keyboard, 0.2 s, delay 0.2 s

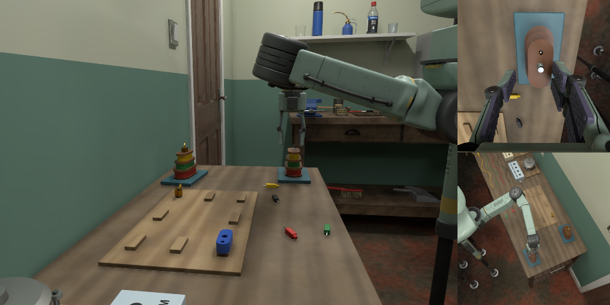R 197 171 1042, 0 100 0, 99 0 -14, 51. Base. Camera 1098, 0 20 98, 100 1 0

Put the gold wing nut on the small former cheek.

> a42 f4 s24 x15
